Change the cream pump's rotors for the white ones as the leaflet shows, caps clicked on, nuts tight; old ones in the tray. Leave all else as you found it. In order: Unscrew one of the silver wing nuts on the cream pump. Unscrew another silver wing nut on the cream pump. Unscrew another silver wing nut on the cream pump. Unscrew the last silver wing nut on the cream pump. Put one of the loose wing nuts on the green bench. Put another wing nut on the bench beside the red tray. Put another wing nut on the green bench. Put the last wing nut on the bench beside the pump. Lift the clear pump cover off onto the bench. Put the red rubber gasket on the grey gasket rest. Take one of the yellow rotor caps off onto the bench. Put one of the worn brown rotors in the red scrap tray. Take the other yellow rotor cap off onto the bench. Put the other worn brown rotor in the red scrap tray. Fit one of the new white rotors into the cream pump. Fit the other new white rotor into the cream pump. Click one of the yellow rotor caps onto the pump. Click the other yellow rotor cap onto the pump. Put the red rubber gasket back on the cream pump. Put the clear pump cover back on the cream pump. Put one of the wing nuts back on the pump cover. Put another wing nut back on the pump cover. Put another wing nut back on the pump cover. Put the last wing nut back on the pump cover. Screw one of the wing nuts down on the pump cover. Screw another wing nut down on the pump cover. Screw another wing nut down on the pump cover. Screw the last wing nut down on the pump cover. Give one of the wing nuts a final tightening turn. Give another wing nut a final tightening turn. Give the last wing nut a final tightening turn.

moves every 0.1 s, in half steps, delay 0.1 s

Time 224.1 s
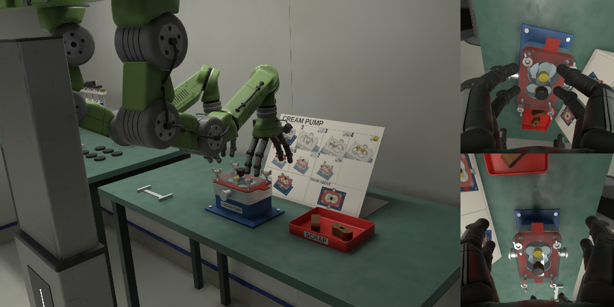C516 R522603572500600500427500432126t518426647i518574646m482574646r482426646e477562512 L484602607507600494564500576062t519540647i518462647m482462647r482539647e416564575

L479500553511518509500t500518500i500481500m500481500r500519500
L484500535506514506500t500515500i500481500m500481500r500519500
L491500517504506504500t500518500i500481500m500482500r500518500
Li500485499m500485499r500515499
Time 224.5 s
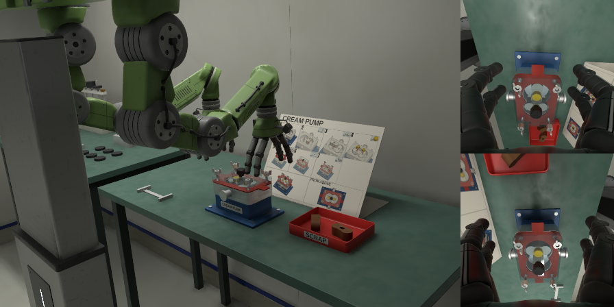C516 R522603572500600500427500432126t518426647i518574646m482574646r482426646e477562512 L480602617501600499573501568102t519559647i518441647m482441647r482559647e417562577

L498498498502500500500
L498498498t500505500m500496500
Li500499500r500501500
Lt500501499
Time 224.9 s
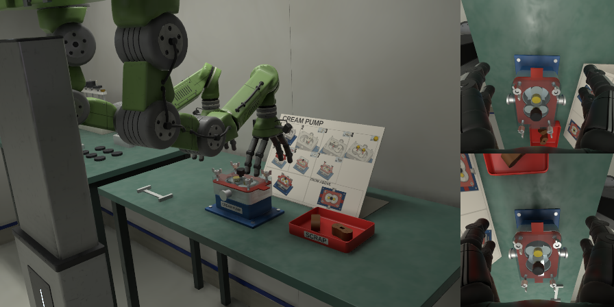C516 R522603572500600500427500432126t518426647i518574646m482574646r482426646e477562512 L480602618500600500573500568126t519573647i518427646m482426646r482574646e417561577

Lt500498501i500501501m500502501r500499501
Lt500476508i500506503m500513505r500494503
Lt500444510i500528509m500535510r500471510
Lt500417499i500552510m500548509r500449510
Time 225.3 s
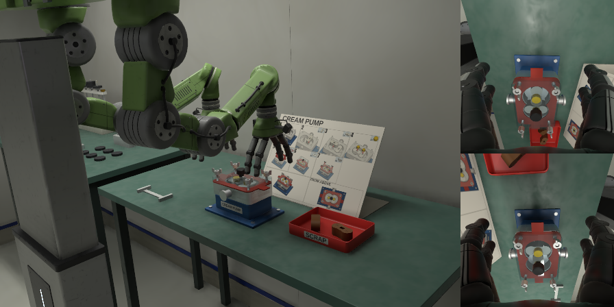C516 R522603572500600500427500432126t518426647i518574646m482574646r482426646e477562512 L480602618500600500573500568125t519569649i518428647m482428648r482573647e417561577

Lt500412478i500552506m500547505r500448506
Lt500442477i500542501m500537500r500464501
Lr500483499
Lt499484489i500512499m500508499r500490499
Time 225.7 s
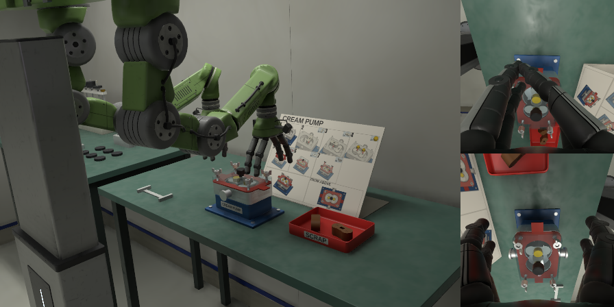C516 R522603572500600500427500432126t518426647i518574646m482574646r482426646e477562512 L480602618500600500573500568000t519479645i518470658m482479657r482521657e417561577

Lt497493496i500522494m500505495r500490495
Lt489502499i500525480m500506483r500489482
Lt486515503i500526461m500504464r500496463
Lt485517502i500518457m500499458r500504458
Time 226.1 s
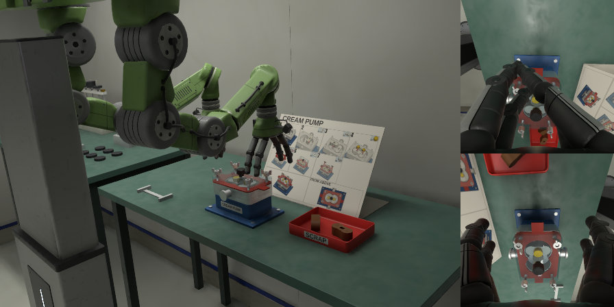C516 R522603572500600500427500432126t518426647i518574646m482574646r482426646e477562512 L480602618500600500573500568000t513481645i518475652m482493647r482506647e417561577

Lt493513502i500514463m500496469r500505469
Lt497505500i500501482m500495485r500503487
Lt498505499i500495497m500497496r500502496
Li500496497m500498498r500501498
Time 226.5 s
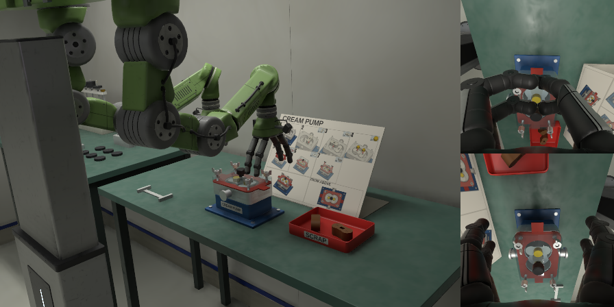C516 R522603572500600500427500432126t518426647i518574646m482574646r482426646e477562512 L480602618500600500573500568000t502496647i518493611m482491610r482510611e417561577

Rt500503501i500498501m500498501r500502501 Lt499503500
Rt500524508i500493504m500492504r500507503
Rt500557510i500470510m500470510r500528510
Rt500584498i500448510m500449509r500552510
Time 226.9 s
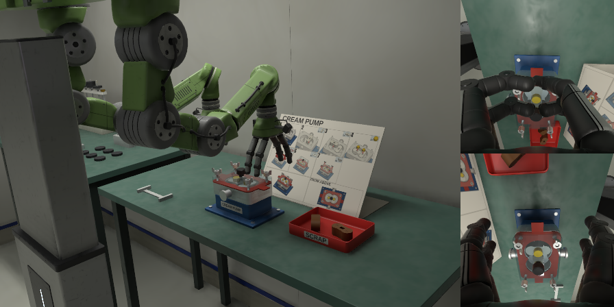C516 R522603572500600500427500432125t518432649i518573647m482572647r482428647e477562512 L480602618500600500573500568000t500500647i518489608m482489608r482511609e417561577

Rt500590476i500449506m500449506r500552506
Rt500558476r500542500
Rt500527484
Rt500516489m500489498r500507499
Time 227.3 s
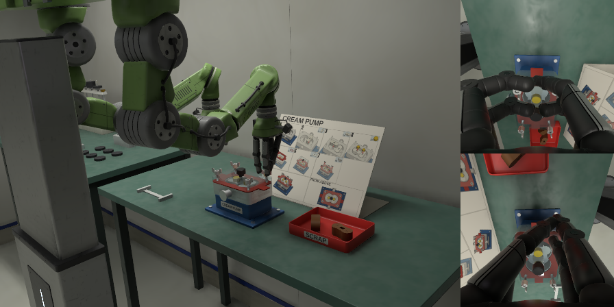C516 R522603572500600500427500432000t518522644i518531658m482521657r482480657e477562512 L480602618500600500573500568000t500500647i518489608m482489608r482511609e417561577

Rt498508495i500475494m500490494r500504496
Rt490497500i500472480m500490481r500506482
Rt485484502i500476461m500494464r500503463
Rt485480502i500483453m500501458r500497458
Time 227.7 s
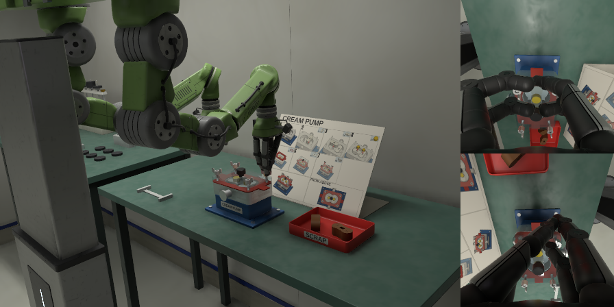C516 R522603572500600500427500432000t513520645i518526652m482505646r482493646e477562512 L480602618500600500573500568000t500500647i518489608m482489608r482511609e417561577

Rt493486502i500488462m500505472r500496469
Rt496494500r500499484
Rt498496500i500502495m500503498r500499495
Rm500502497
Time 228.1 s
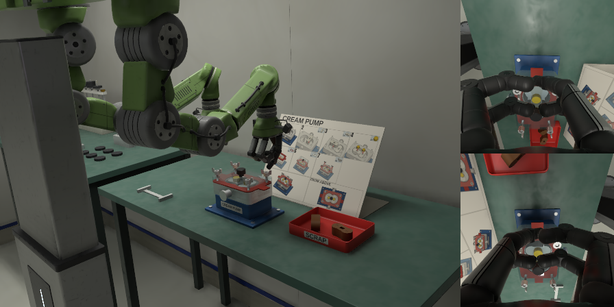C516 R522603572500600500427500432000t502504647i518510610m482509612r482490610e477562512 L480602618500600500573500568000t500500647i518489608m482489608r482511609e417561577

Ri500501499 L498500498502502500500
R494500500502492496500 L500500494504508498500
R488502503504484492500m500501499 L499500488508516496500
R480502503505476488500 L499502482512524493500
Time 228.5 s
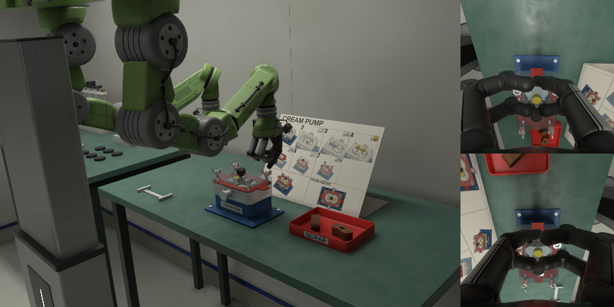C516 R521603572501600500429501430000t500500647i518511608m482510609r482489609e477562512 L480603617500600501575499566000t500500647i518489608m482489608r482511609e417562576

R478502503507472486500 L499504480514528491500
R476504503509468483500 L501504480515532489500
R476506505511466483500 L501502480515534489500
R476506505511468485500 L501504480515532489500
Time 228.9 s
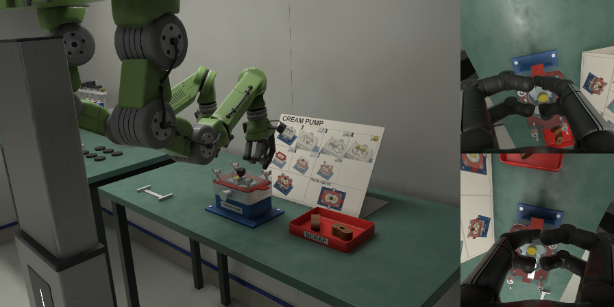C516 R518604574511599506445511417000t500500647i518511608m482511608r482489609e471566507 L480603614508599510586488549000t500500647i518489608m482489608r482511609e411566571

R478506505511468487500 L501506480513532487500
R478506503513466487500 L501504480513534485500
R478504503515466487500 L499504480511534485500
R478506503515468487500 L499506482511532483500
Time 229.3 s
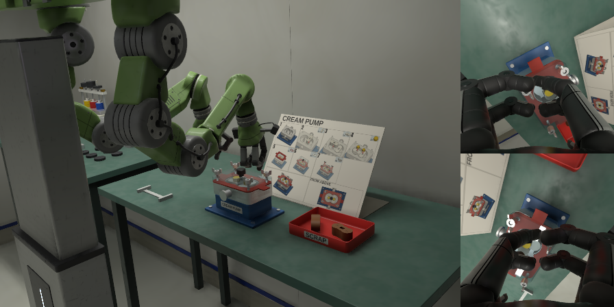C516 R513605575518597519469524408000t500500647i518511608m482511608r482489609e466571500 L481604610520596517594476525000t500500647i518489608m482489608r482511609e403570566

R480508503515468489500 L499508482509532483500
R480508503516468491500 L499508482509532483500
R482510503516472493500 L499510486507530486500
R486518503512478493500 L499518488505522488500
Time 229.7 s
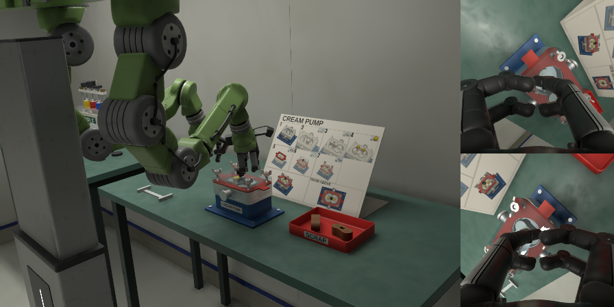C516 R508607577519592535496537407000t500500647i518511608m482511608r482489609e460575490 L482606605537591517593463497000t500500647i518489608m482489608r482511609e393575561

R492524500508486496500 L500524492504514492500
R496528498 L500528496
R500526496502498500500 L502526496
R507514488 L507514490
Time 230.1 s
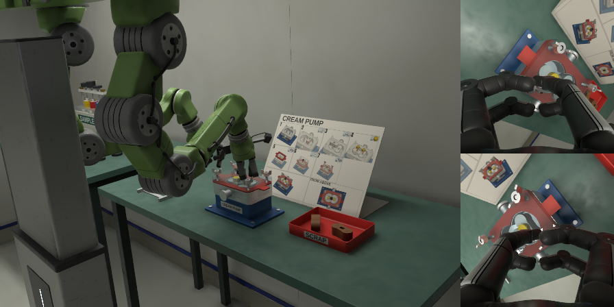C516 R507612577518589541505541409000t500500647i518511608m482511608r482489609e458576487 L482610604542589515590459488000t500500647i518489608m482489608r482511609e390576559

R511504479 L511504481
R509498475 L507500476
R503498474 L500498472
R495498474 L490498472
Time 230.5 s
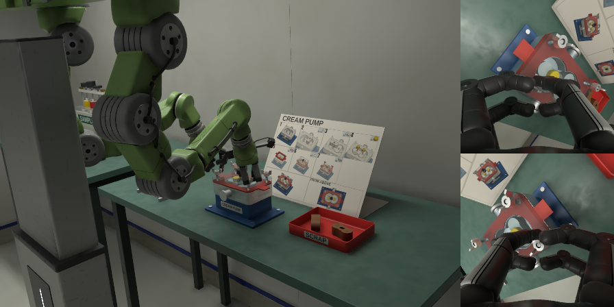C516 R509614573518589542506541409000t500499647i518511608m482511608r482489609e456577484 L484613601542589515590459488000t500500647i518489608m482489608r482511609e389577559

R485500477 L482498473
R477500481t500503499 L477498475
R473498485t500504498 L473498481t499497498
R470498494 L471498492
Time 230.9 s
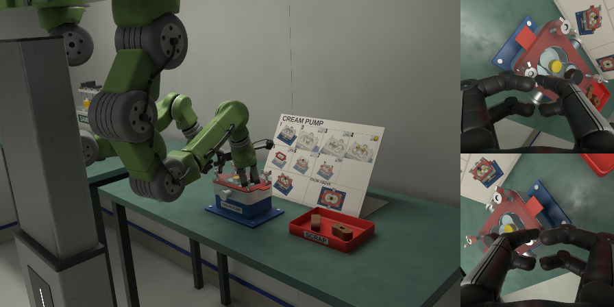C516 R507614570518589542506541409000t501498648i518511608m482511608r482489609e454576481 L482612596543589515590459488000t501503648i518489608m482489608r482511609e386576558

R472498502t499504498 L474500499t499495497
Lt500495497
Rt499500500 Lt500496498
Rt499498501 L498498502t501496498
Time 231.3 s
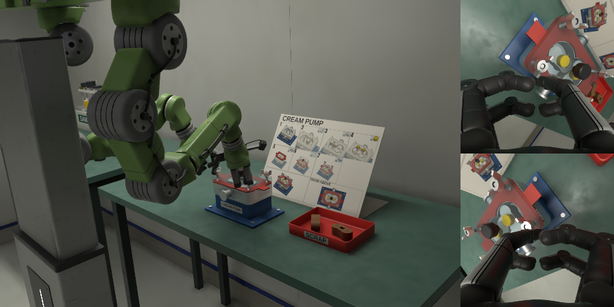C516 R502614569518589542506541409000t501503646i518511608m482511608r482489609e453576479 L477613595543589515590459488000t499501646i518489608m482489608r482511609e382576556

hold
Rt499497501 Lt500499500
R494500504t499496501 L494498504t500498499
R487500513 L489498513
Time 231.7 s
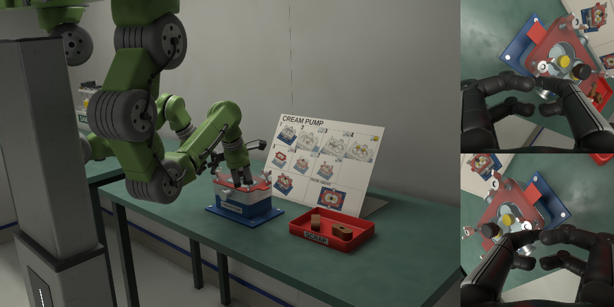C516 R502614569518589542506541409000t500503646i518511608m482511608r482489609e453576479 L477612596542589515590459488000t500500646i518489608m482489608r482511609e382576556

R483500521t499495502 L487500521t501497499
R487500527t500499501 L489500527
R494500528t500496502 L496500528
R503500526t500499500 L506500528
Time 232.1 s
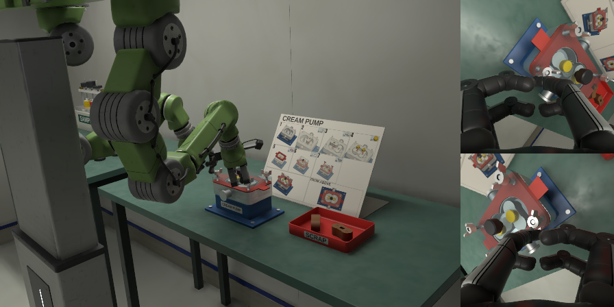C516 R500614572518589541506541409000t499502646i518511608m482511608r482489609e455577480 L475612599543589515590459488000t500499646i518489608m482489608r482511609e382576555

R513500523t500496501 L513502525t501500500
R521500519t500494502 L519502521t501501501
R527502511t500492503 L525500513t501502502
R530502500t501494502 L526500505t501503502
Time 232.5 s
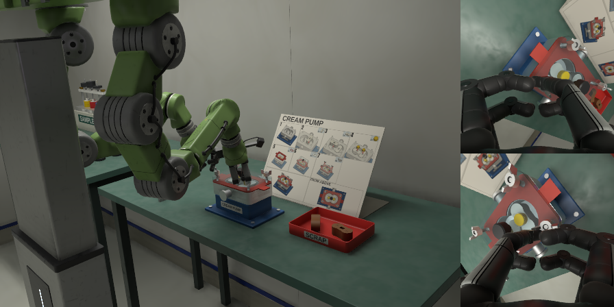C516 R502614577518589541506541409000t500502646i518511608m482511608r482489609e457577485 L477613604543589515590459488000t500496645i518489608m482489608r482511609e386576557

R530500492 L526500495t500504502
R523498485 L521500485t500505502
R519498479t501500500 L515500477
R513498473t501500500 L509500473t499506502
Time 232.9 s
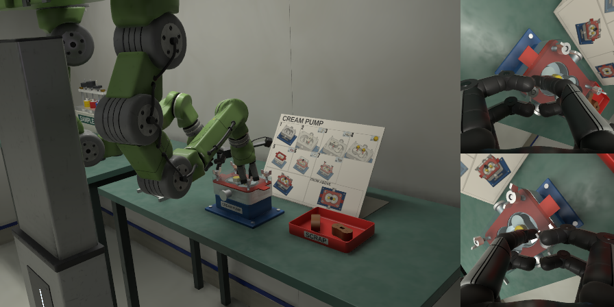C516 R508614577518589542506541409001t500494648i518511608m482511608r482489609e458577487 L483613604542589515590459488000t501497646i518489608m482489608r482511609e390577559

R502498472t501505499 L502498470
R494498472t500507498 L494498470
R487500477t500508498 L486498471t498503501
R479500481t500505498 L479498475t498501500
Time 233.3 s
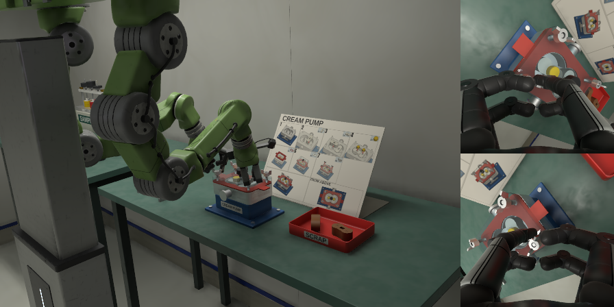C516 R509614571518589542506541409001t501494649i518511608m482511608r482489609e455577483 L483613599542589516590459488000t501503648i518489608m482489608r482511609e387577558

R473500485t500506498 L475498481t498499499
R470500494t499507497 L473500489t499497498
R468500502t499507497 L472500500t499497499
R469500512 L474500509t499495498
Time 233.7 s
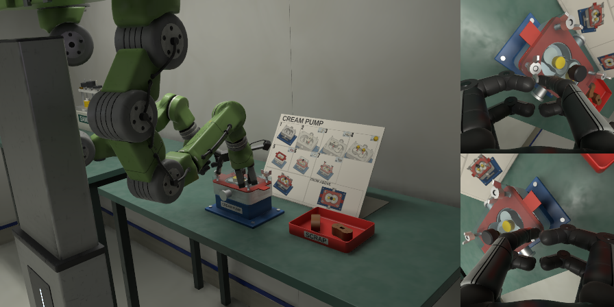C516 R504614569518589542505541409000t501501647i518511608m482511608r482489609e453576479 L479613595543589515590459488001t500506649i518489608m482489608r482511609e383576556

R475500519t498501499 L479500517
R483500525 L485500525t500493497
R491500527 L494500528
R501500526 L502500532t501493497
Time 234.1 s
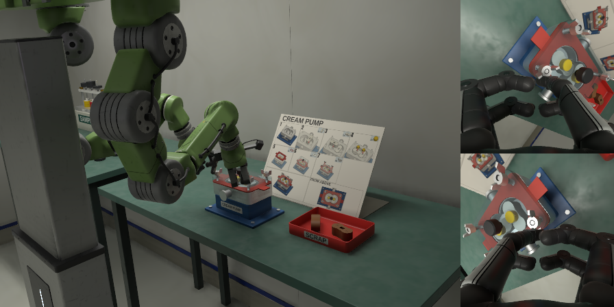C516 R500614572518589541506541409000t500506644i518511608m482511608r482489609e455577480 L476613598543589515590459488000t499504648i518489608m482489608r482511609e382576555

R509500524t499494502 L510500530
R517500519t500499501 L517500525t501497499
R525500513t500498501 L523498519t501501500
R530500504t501494502 L527500509
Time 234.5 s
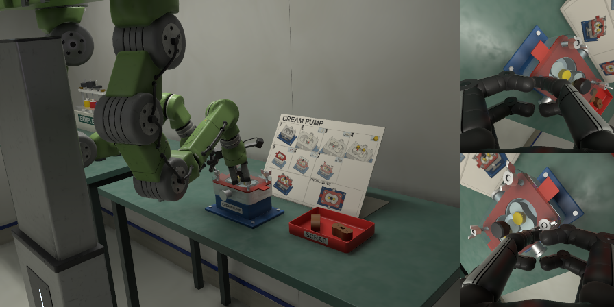C516 R501614577518589541506541409000t499505644i518511608m482511608r482489609e457577484 L477613604543589515590459488000t500495644i518489608m482489608r482511609e386577557

R536500496t501494501 L528500498t501505501
R533502486t501497500 L527500488500500500500t501506502
R527500478t501498500 L521500479t501505502
R517500473t501499500 L513500473
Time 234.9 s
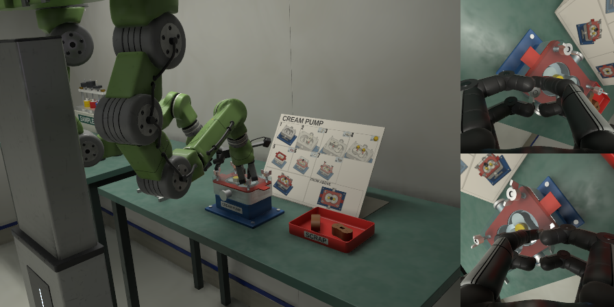C516 R507614577518589541506541409000t500498647i518511608m482511608r482489609e458577487 L482613604542589515590459488000t501496644i518489608m482489608r482511609e390577559

R504498472 L502500470
R494498472t501504499 L494498470
R489498475 L486498471t498503501
R481498479t500506498 L480500473t498502501
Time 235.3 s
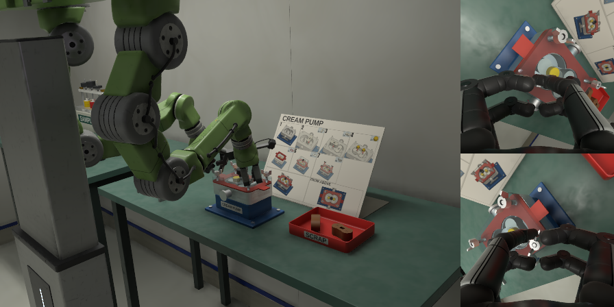C516 R509614572518589542506541409001t501494648i518511608m482511608r482489609e456577484 L484613599543589515590459488000t503500646i518489608m482489608r482511609e389577559

R475498483t500506498 L475500477t497502500
R471500492t499506498 L471500488t497498499
R468500500t499503499 L472500498t498497499
R468500510t498504499 L472500508t499495499
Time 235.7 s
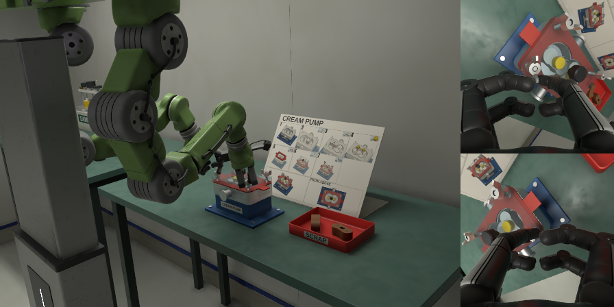C516 R505614569518589542505541409000t502499647i518511608m482511608r482489609e453577480 L480613596543589515590459488002t500507648i518489608m482489608r482511609e384577557

R475500517 L477500515t500494498
R481500523t498500500 L483502523
R489500527 L491500527
R499500526t499498500 L502500530t501496498
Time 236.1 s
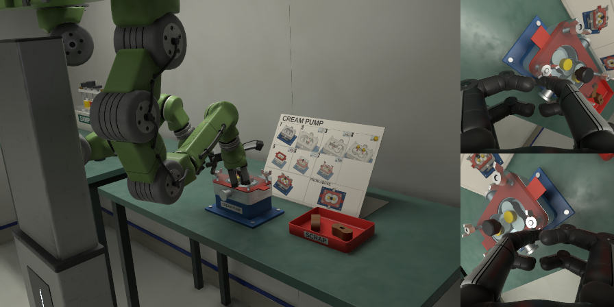C516 R500614572518589541505541409000t500505645i518511608m482511608r482489609e455577481 L475613599543589515590459488000t499504648i518489608m482489608r482511609e382576555

R507498524 L510500532
R517498521t500497501 L516498527
R525500517t500496502 L521498519t501502500
R529500508t501494502 L527500511
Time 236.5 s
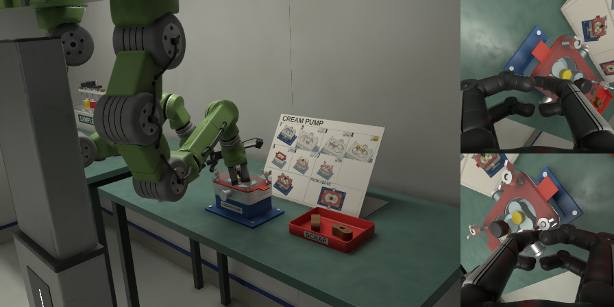C516 R501614577518589542506541409000t499506644i518511608m482511608r482489609e457577485 L477613604543589515590459488000t500498645i518489608m482489608r482511609e387577557

R534500498t501494501 L528500500t501502500
R531502488 L528500490t501501500
R527500480t501497500 L521500483t501500500
R519500475t501499501 L515500475t500501501
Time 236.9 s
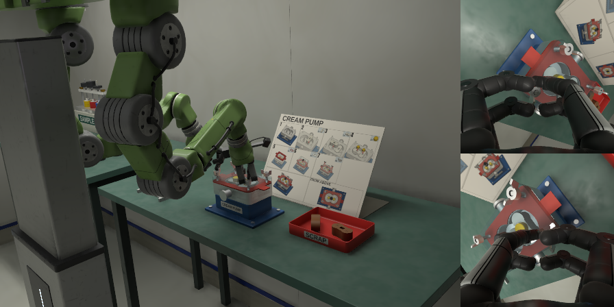C516 R507614577518589542506541409000t500497646i518511608m482511608r482489609e458577487 L482613604543589515590459488000t502497643i518489608m482489608r482511609e390577560

R509498473 L506500472
R498500472t501501500 L496500470t499502502
R490500472 L488500471
R483500477t500504498 L482502471t498501501
